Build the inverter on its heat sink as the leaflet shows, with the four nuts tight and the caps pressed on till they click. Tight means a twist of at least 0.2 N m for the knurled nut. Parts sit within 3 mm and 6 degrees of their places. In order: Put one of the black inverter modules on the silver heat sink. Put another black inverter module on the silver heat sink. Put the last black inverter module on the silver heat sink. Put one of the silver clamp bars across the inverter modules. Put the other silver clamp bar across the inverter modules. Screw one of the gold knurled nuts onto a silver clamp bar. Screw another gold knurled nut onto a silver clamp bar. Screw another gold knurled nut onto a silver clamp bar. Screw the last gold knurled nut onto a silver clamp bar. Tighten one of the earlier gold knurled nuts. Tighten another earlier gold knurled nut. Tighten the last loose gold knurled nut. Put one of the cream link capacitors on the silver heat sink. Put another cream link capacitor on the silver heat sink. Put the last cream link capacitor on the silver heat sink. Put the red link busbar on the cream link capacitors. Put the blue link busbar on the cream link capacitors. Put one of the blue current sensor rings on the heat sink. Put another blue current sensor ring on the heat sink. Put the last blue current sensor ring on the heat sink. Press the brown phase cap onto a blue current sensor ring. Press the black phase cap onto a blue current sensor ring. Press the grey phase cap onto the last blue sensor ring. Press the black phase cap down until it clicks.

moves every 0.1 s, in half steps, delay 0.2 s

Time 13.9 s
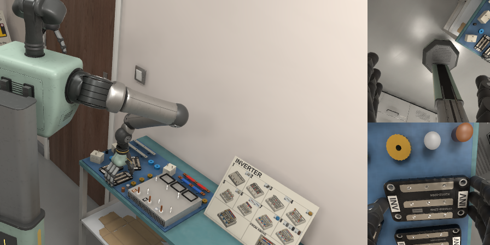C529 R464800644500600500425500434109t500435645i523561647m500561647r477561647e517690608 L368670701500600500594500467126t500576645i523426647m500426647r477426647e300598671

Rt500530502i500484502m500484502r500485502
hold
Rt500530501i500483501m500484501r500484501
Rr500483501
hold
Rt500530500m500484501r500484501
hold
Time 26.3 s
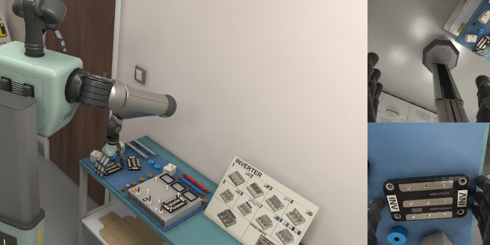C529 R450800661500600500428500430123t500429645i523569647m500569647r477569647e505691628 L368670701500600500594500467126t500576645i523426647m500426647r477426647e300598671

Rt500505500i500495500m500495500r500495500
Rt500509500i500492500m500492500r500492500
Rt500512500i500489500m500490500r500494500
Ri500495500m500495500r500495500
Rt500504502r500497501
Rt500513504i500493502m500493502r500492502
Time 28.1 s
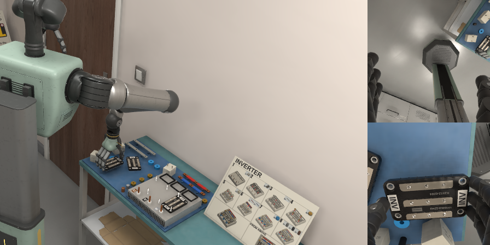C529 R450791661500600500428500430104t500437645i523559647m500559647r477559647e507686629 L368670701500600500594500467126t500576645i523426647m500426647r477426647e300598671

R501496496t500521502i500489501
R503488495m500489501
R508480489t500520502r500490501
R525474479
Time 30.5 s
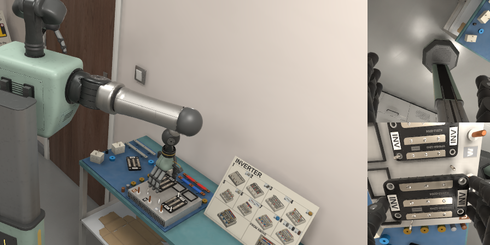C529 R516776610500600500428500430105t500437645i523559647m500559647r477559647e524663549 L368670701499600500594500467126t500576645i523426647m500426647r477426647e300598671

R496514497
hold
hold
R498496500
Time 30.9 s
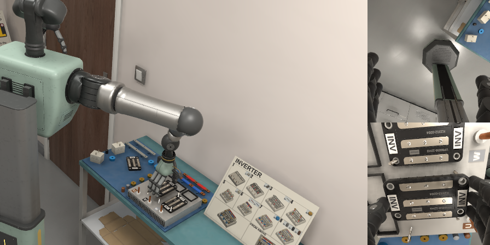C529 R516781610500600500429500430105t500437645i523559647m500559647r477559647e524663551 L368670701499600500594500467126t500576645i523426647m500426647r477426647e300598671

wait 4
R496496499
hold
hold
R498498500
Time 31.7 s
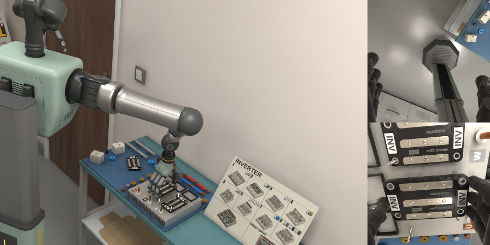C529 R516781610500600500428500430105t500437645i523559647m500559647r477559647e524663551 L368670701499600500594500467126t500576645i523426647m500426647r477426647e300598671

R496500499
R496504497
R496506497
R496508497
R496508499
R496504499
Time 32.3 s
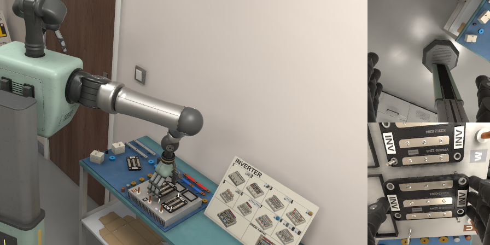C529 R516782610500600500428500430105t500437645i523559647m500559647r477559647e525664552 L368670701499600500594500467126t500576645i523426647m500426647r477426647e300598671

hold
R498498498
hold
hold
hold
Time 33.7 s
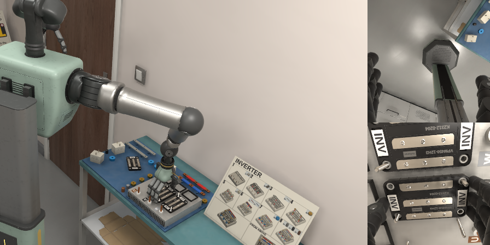C529 R515789610500600500428500430105t500437645i523559647m500559647r477559647e526666556 L368670701499600500594500467126t500576645i523426647m500426647r477426647e300598671

Rt500510502i500494501m500494501r500495501
R498498500t500499500i500500501m500500501r500500501
Ri500501500m500501500r500501500
Ri500501500
Rt500499500i500501500m500501500r500501500
Ri500501500m500501500r500501500
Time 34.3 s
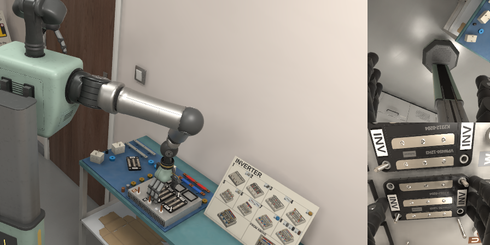C529 R516789610500600500428500430108t500435645i523561647m500561647r477561647e526666556 L368670701499600500594500467126t500576645i523426647m500426647r477426647e300598671

Rt500495500i500504500m500505500r500505500
R496498497i500505500
hold
Rm500504499
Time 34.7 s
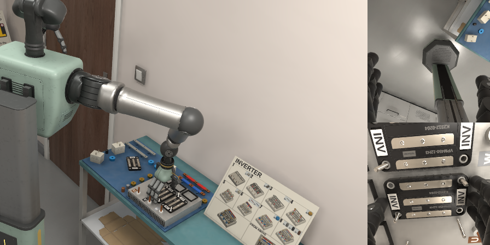C529 R515789610500600500428500430112t500433646i523565647m500563647r477565647e526666555 L368670701499600500594500467126t500576645i523426647m500426647r477426647e300598671

Rt500497499m500505499
Rm500506499
R498498500t500496498
R498494500m500507498
R498482500
R498468500m500507498
R493456505500498500500t500498499
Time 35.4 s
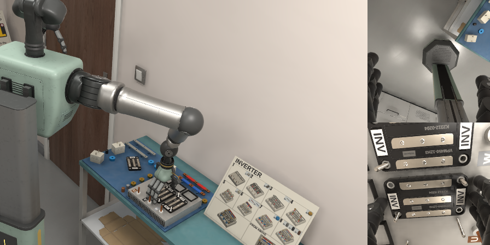C529 R515788610500600500429500430115t500432645i523567647m500565647r477566647e525665554 L368670701499600500594500467126t500576645i523426647m500426647r477426647e300598671

R484450517500492500500t500501501m500499500
R476456536500484500500t500499501i500503500m500502500r500503500
R466468556498476500500m500500501
R459482571498470500500
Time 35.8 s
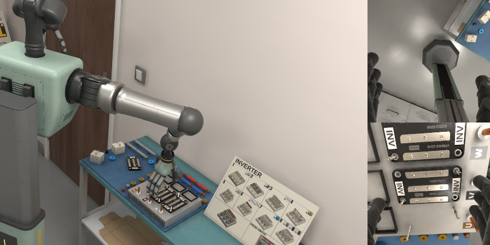C529 R514779612500600501432501427121t500430644i523567647m500569646r477566647e525664554 L368670701499600500594500467126t500576645i523426647m500426647r477426647e300598671

R453490582500466500500e516512593
R450492586500464500500t500501500m500499500e512508602
R450492586500462500500e505510605
R449496581500462500500e497512606
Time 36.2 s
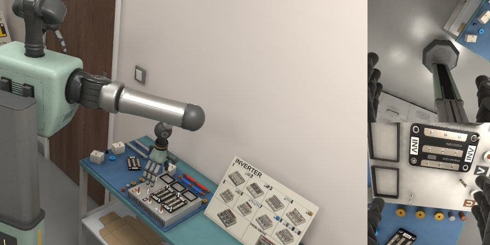C529 R505775629500600500451500413123t500429645i523570647m500570647r477569647e528666572 L368670701499600500594501467126t500576645i523426647m500426647r477426647e300598671

R449498581500464500500e491508606
R448502583500462500500
R450504586502462500500
R450506586502462500500
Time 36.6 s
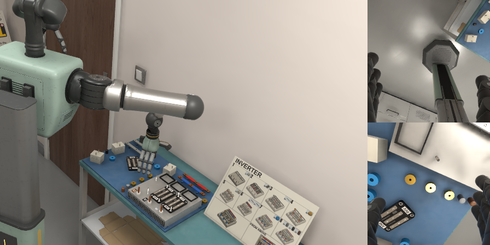C529 R494775648500600500477500403122t500430645i523570647m500569647r477569647e526669595 L368670701499600500594500467126t500576645i523426647m500426647r477426647e300598671

R450508584500464500500
R451510580500466500500
R457516569502470500500
R467526552502476500500
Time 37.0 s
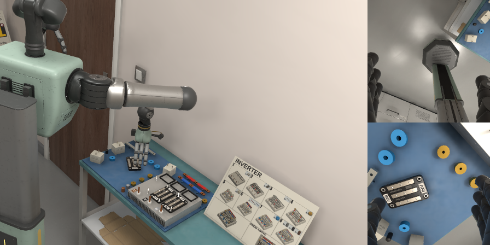C529 R483776667500600500506500400122t500430645i523570647m500569647r477569647e519671616 L368670701499600500594500467126t500576645i523426647m500426647r477426647e300598671

R479538532502484500500
R489546516502492500500
R497548504
R500542498e487518512
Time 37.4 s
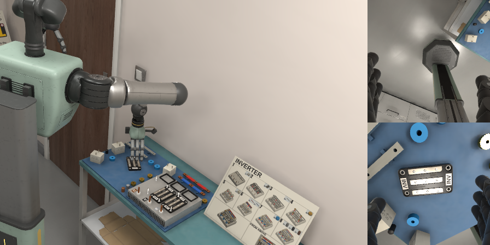C529 R477784677500600500522500402122t500430645i523570647m500569647r477569647e513676625 L368670701500600500594500467126t500576645i523426647m500426647r477426647e300598671

R501530496
R498514498
hold
hold
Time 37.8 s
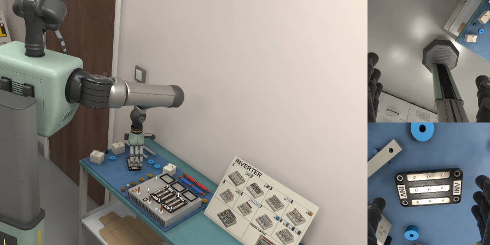C529 R477792678500600500522500403122t500430645i523570647m500569647r477569647e511679626 L368670701500600500594500467126t500576645i523426647m500426647r477426647e300598671

R500498498
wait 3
R500500498
hold
hold
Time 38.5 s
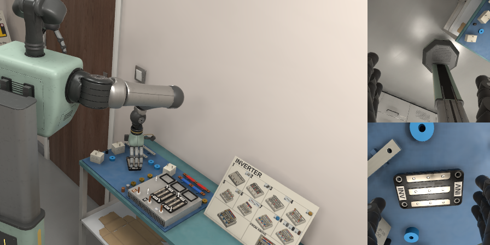C529 R477792678500600500522501402122t500430645i523570647m500569647r477569647e511679626 L368670701500600500594500467126t500576645i523426647m500426647r477426647e300598671

hold
R499506496
R499518496500498500500
R499528496
R499530496
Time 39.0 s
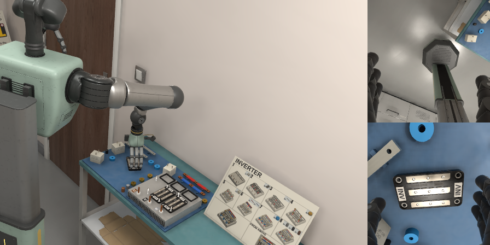C529 R477794677500600500522500403122t500430645i523570647m500569647r477569647e511680626 L368670701500600500594500467126t500576645i523426647m500426647r477426647e300598671

R498522498
R498514500500500498500
R498506498
Ri500499500
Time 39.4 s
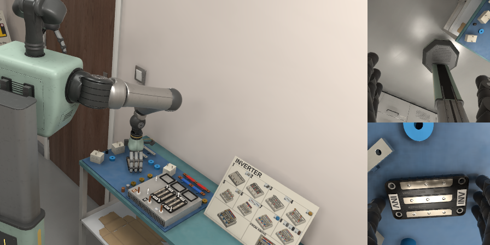C529 R477800677500600500523500403122t500430645i523570647m500569647r477569647e509683627 L368670701500600500594500467126t500576645i523426647m500426647r477426647e300598671

Rt500503500i500497500m500496500r500497500
Rt500507500i500494500m500493500r500494500
Rt500510500i500491500m500490500r500490500
Rt500510500i500490500m500495500r500494500
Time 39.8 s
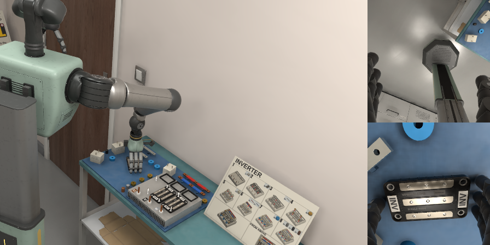C529 R477800677500600500523500403118t500431644i523567647m500566646r477568647e509683627 L368670701500600500594500467126t500576645i523426647m500426647r477426647e300598671

R500502498t500503501i500495500m500495500r500495500
Rt500499501i500501500m500499500r500499500
Rt500508503i500495501m500493501r500494501
Rt500520503i500489502m500488502r500488502
R500500498t500530502i500484502m500483502r500484502
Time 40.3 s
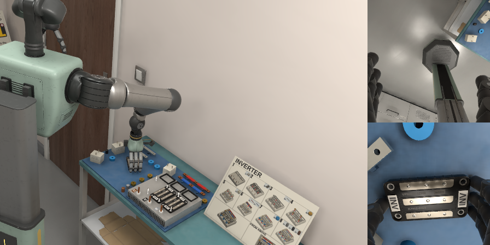C529 R477800677500600500523500403109t500435645i523562646m500561646r477562646e509683627 L368670701500600500594500467126t500576645i523426647m500426647r477426647e300598671

R500496498
R500486498t500530500i500483501m500482501r500483501
R500468498
R498460498
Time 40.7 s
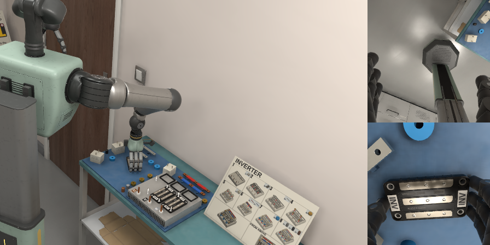C529 R477799677500600500523500403104t500437646i523559647m500559647r477559647e509683627 L368670701499600500594500467126t500576645i523426647m500426647r477426647e300598671

R498460498t500529501i500485501m500483501r500485501
R498472498t500527501i500486501m500485501r500487501
Rt500524502i500488501m500486501r500488501
R500496500t500522502i500489501m500487501r500489501
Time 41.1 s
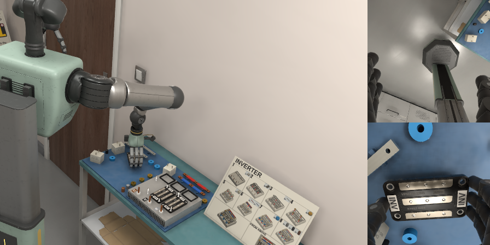C529 R477791677500600500523500403104t500437645i523559647m500559647r477559647e511679626 L368670701500600500594500467126t500576645i523426647m500426647r477426647e299598671

Rt500521502m500488501r500490501
Rt500520502i500490501
R502494492500504500500t500519502m500489501r500491501
R506490481500508500500
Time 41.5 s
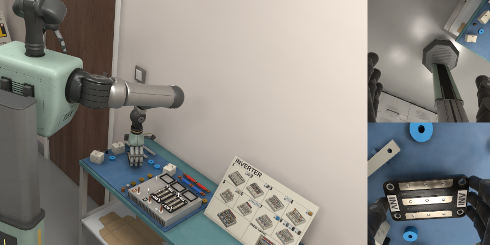C529 R477791677500600500523500403104t500437645i523559647m500559647r477559647e511679626 L368670701499600500594500467126t500576645i523426647m500426647r477426647e300598671

R513482464500518500500i500491501
R523472446500528500500
R530466433500536500500
R536464422500542500500
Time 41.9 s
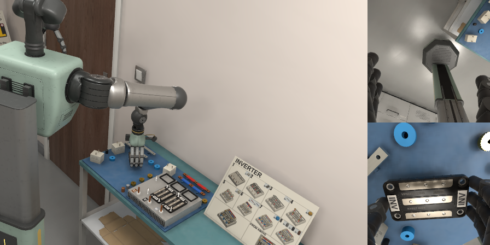C529 R480788670500600500510500400105t500437645i523559647m500559647r477559647e516677619 L368670701500600500594500467126t500576645i523426647m500426647r477426647e299598671

R537464418500544500500t500518502
R538464416500544500500
R536468413500544500500
R536472413500546500500
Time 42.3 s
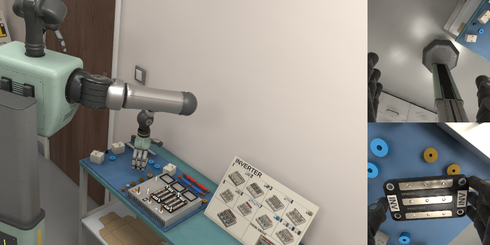C529 R489780653500600500477501403105t500436645i523559647m500559647r477559647e525673599 L368670701500600500594500467126t500576645i523426647m500426647r477426647e300598671

R538474412498546500500
R538478414498546500500
R534484421500542500500
R528492434500534500500
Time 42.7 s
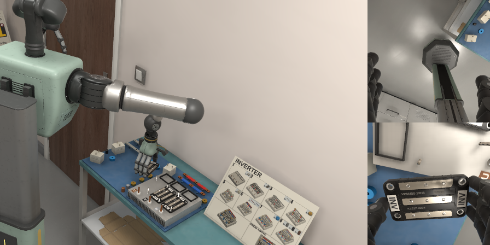C529 R497775634500600500444500417105t500436645i523559647m500559647r477559647e528668577 L368670701499600500594500467126t500576645i523426647m500426647r477426647e300598671

R519504455500524500500
R509516475500514500500
R502520488498506500500
R498516498
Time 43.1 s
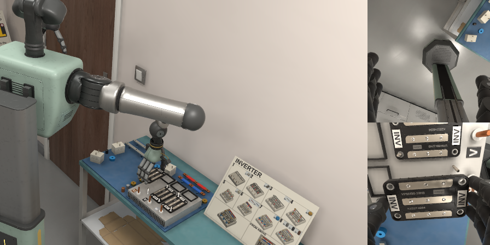C529 R502776623500600500429500430105t500436645i523559647m500559647r477559647e527667565 L368670701499600500594500467126t500576645i523426647m500426647r477426647e300598671

R498508498
hold
R496498497
hold
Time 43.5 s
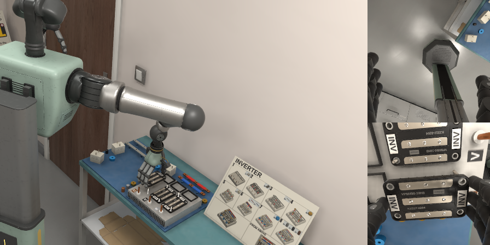C529 R503779623500600500429500430105t500436645i523559647m500559647r477559647e528667566 L368670701499600500594500467126t500576645i523426647m500426647r477426647e300598671

hold
hold
hold
R498496502
